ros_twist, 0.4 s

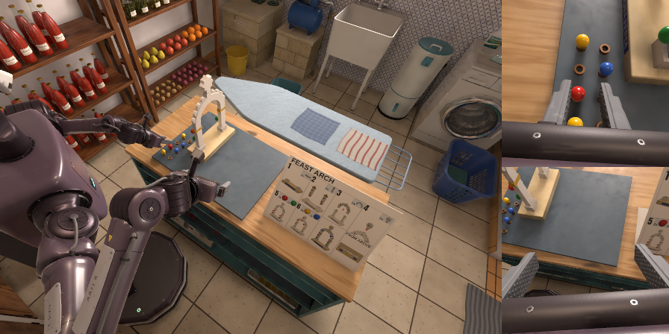R 412 -253 372, 58 41 -71, 57 -82 0, 110. L 439 213 92, 66 16 -73, 31 -95 7, 31. Base. Camera 254 -610 968, 39 44 -81, 80 -60 6

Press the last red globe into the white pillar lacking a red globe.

right_twist: {linear: {x: 0.000, y: -0.002, z: -0.001}, angular: {x: 0.00, y: 0.00, z: 0.00}}
right_gripper: {position: 0.110}
left_twist: {linear: {x: -0.003, y: 0.009, z: -0.060}, angular: {x: 0.11, y: 0.13, z: -0.03}}
left_gripper: {position: 0.031}
cmd_vel: {linear: {x: 0.000, y: 0.000}, angular: {z: 0.000}}
